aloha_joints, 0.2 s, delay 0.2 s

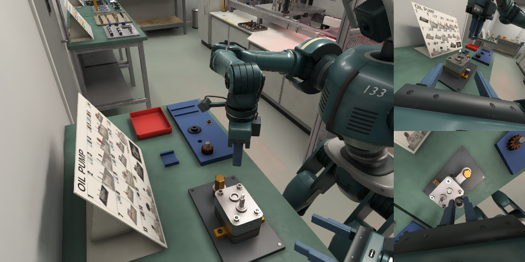R joints 100 11 -81 84 -81 102 -76, 451 8 194, -1 0 -100, -50 -86 0, 21. L joints 66 92 -91 123 8 32 -119, 395 220 138, 45 -88 -13, -89 -45 -1, 75. Torso joints 369. Base. Camera 725 446 631, -29 -76 -57, -93 37 -2
[1.144, 1.604, -1.583, 2.142, 0.131, 0.552, -2.078, 0.68, 1.738, 0.194, -1.414, 1.460, -1.417, 1.774, -1.318, 0.19, 0.369, 0.000, 0.000, 0.000]

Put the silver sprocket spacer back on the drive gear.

[1.144, 1.604, -1.583, 2.142, 0.131, 0.552, -2.078, 0.68, 1.711, -0.023, -1.444, 1.215, -1.477, 1.729, -1.602, 0.10, 0.369, 0.000, 0.000, 0.000]
